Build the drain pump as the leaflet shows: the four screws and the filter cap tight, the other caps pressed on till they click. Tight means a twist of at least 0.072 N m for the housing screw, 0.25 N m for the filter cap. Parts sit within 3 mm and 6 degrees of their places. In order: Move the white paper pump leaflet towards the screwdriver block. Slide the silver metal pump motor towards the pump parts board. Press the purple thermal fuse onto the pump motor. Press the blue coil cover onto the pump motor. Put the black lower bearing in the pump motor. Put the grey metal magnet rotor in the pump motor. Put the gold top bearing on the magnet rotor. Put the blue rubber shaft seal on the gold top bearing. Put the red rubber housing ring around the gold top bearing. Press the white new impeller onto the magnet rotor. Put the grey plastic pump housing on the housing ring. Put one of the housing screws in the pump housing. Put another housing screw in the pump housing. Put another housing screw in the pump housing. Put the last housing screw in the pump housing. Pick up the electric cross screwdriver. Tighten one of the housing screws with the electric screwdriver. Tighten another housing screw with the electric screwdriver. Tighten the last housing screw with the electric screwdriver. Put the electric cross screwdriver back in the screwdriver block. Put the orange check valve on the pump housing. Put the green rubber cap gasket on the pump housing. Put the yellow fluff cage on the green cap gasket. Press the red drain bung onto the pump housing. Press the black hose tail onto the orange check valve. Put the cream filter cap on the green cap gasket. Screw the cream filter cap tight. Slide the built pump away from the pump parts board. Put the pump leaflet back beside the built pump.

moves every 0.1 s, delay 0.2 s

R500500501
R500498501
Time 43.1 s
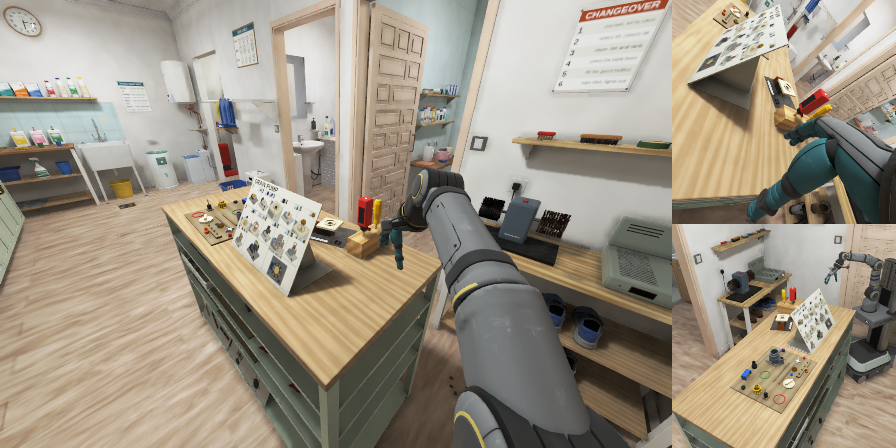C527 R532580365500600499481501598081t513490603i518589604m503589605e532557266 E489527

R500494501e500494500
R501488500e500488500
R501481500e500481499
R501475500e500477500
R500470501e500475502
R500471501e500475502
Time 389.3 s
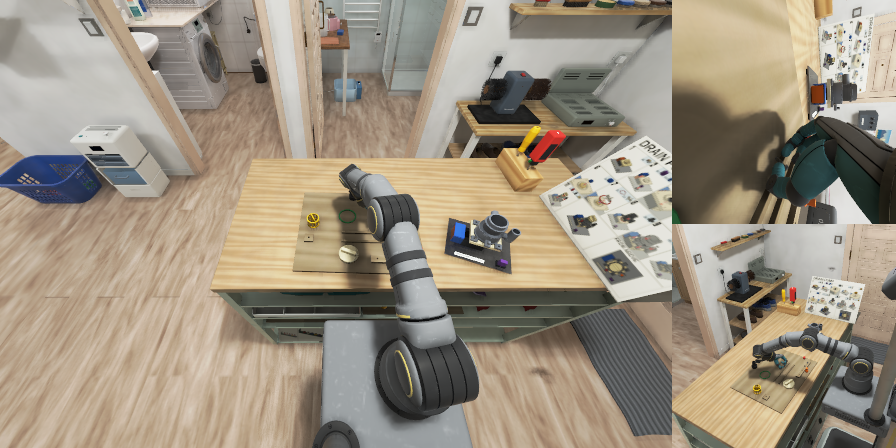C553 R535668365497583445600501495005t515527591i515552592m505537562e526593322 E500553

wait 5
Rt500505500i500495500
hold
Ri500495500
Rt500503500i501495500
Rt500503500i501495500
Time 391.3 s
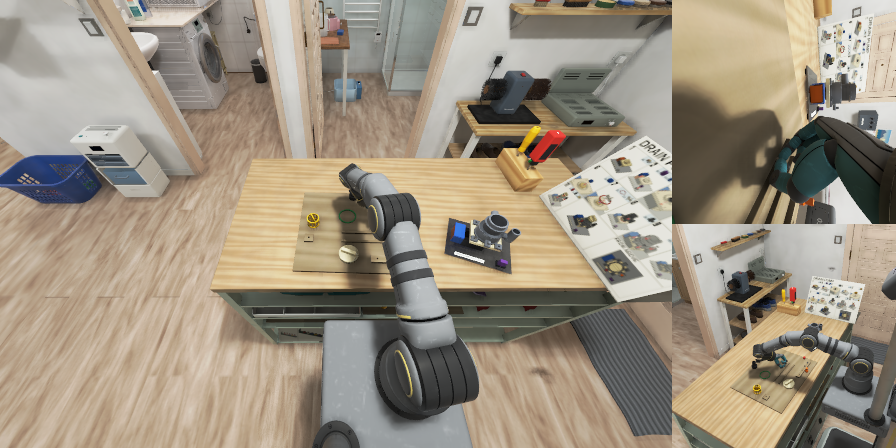C553 R535666364496583445600501495000t515533590i516544592m505537558e526592321 E500553

hold
R502492499
R504486499500499501500
R504486499502493502500
R503492499504485504500e497472488
R501497498505481505500
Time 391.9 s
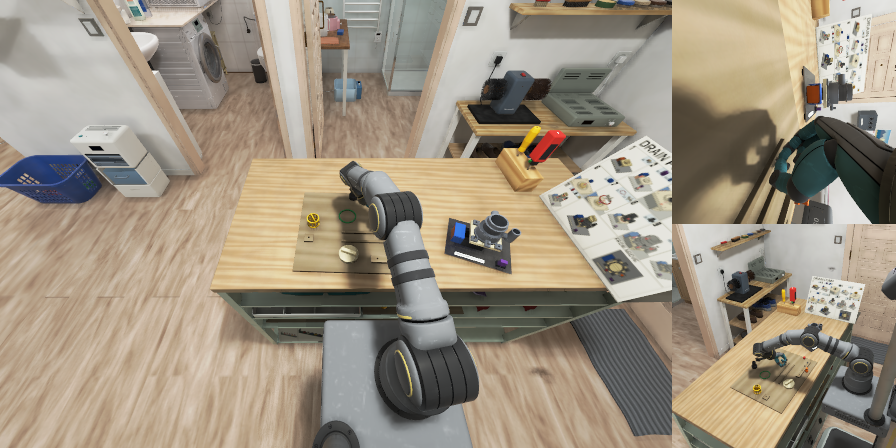C553 R536664364496583445600501495000t515533590i516544592m505537557e527590321 E500553

R501498499505480505500
R501498499505481505500
R501498499505481505500
R501498499505481505500
R501499499505481504500
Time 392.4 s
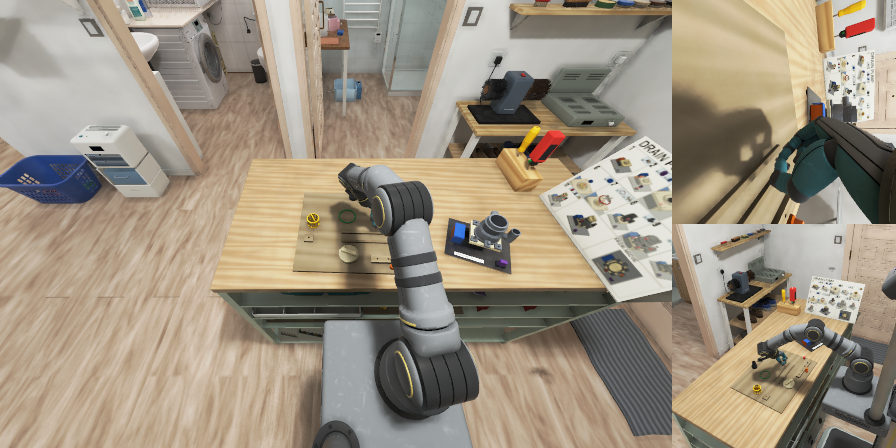C553 R537662364503586450598507518000t515533590i516544592m505537557e527578315 E500553

R501499499506482504500
R502499499506482505500
R503499499505482505500
R503500499505481505500
R503500499505481505500
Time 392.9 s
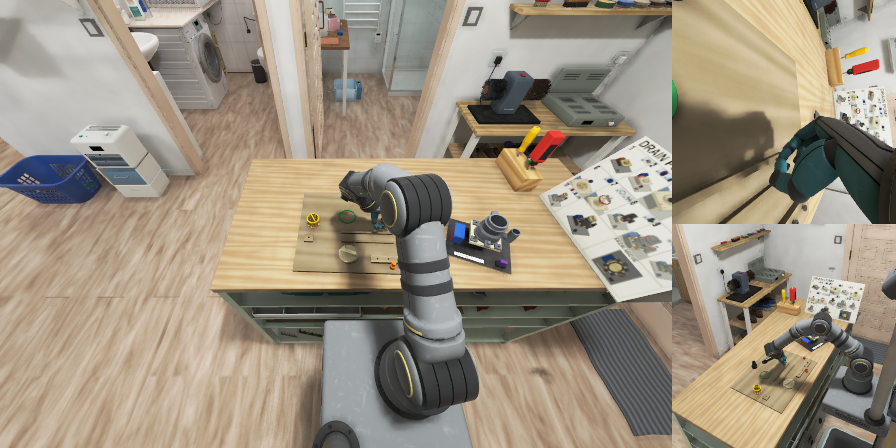C553 R538662364511591460586511549000t515533590i516544592m505537557e529568308 E500553

R503500499505481505500
R503499499505482504500
R503500499505482504500
R502500499505482505500
R502500498505481505500
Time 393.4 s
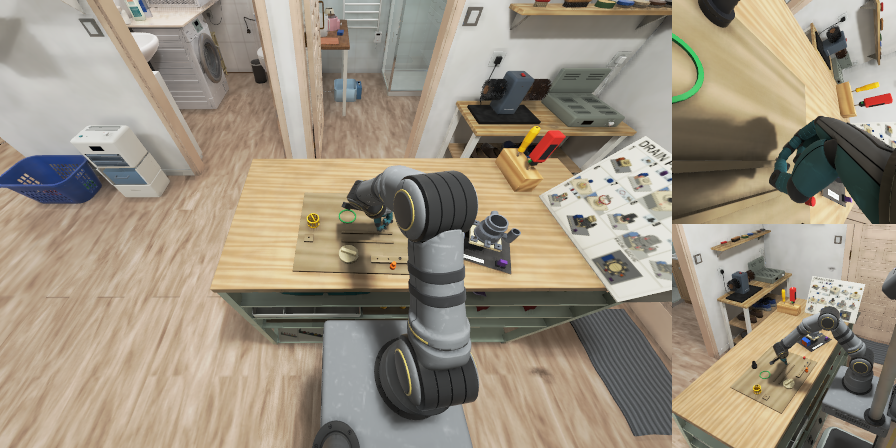C553 R539662364514594470570512571000t515533590i516544592m505537557e531561301 E500553

R502500498505481505500
R503500498505481505500
R503500499505482505500
R502500499505482505500
R502501499505481505500
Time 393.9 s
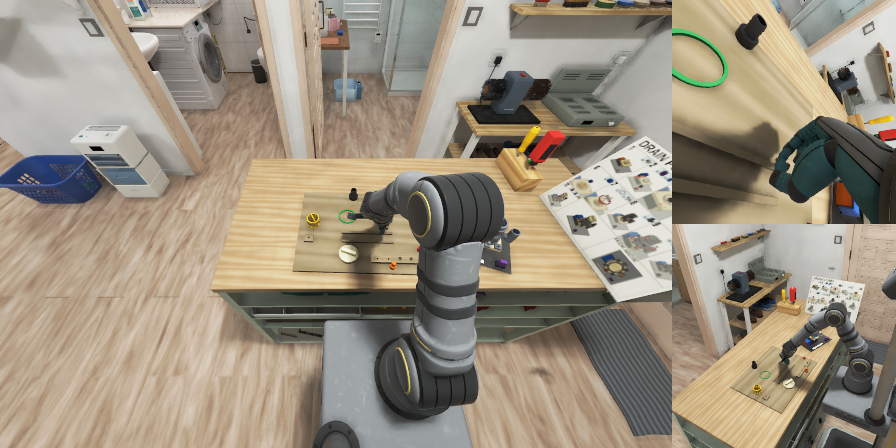C553 R540662364515597482546510588000t515533590i516544592m505537557e534557295 E500553

R502500499506481505500
R503501499505481505500
R503501498504482505500
R504505497503486503500
R504509498
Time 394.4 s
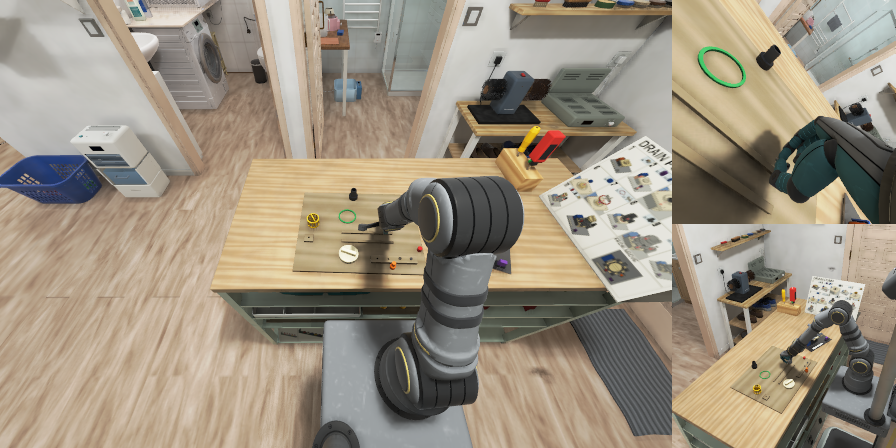C553 R541663364510599495515503599000t515533590i516544592m505537557e536554291 E500553

R503509499501497501500
R501505501
hold
hold
hold
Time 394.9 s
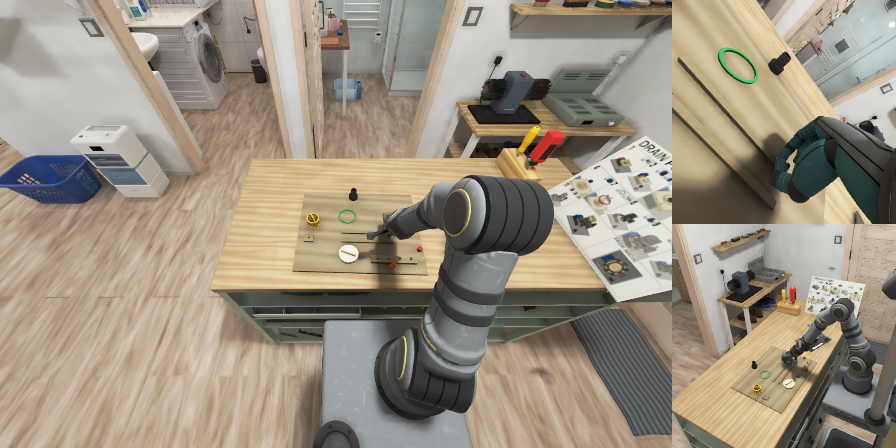C553 R542666363508600498503501600000t515533590i516544592m505537557e544555292 E500553

hold
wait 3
R501501502
R501502503
R501502503
R501502502
